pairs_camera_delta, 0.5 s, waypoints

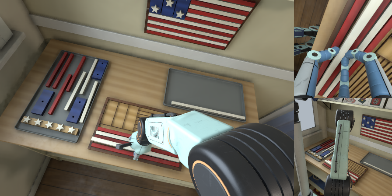R -45 223 745, -23 51 83, 20 -81 55, 10, tips 0 -17 147, 6 9 142, -6 9 143. Base. Camera 1647, 10 -46 -88

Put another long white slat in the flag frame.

position x=+0 y=+2 z=+2 rotation rx=-0.2 ry=-1.0 rz=+0.5 grip=-10 thumb thumb_x=+0 thumb_y=+13 thumb_z=-6 index index_x=-4 index_y=-8 index_z=-3 middle middle_x=+4 middle_y=-8 middle_z=-4 | base forward=+0 left=+0 turn_left=+0.0
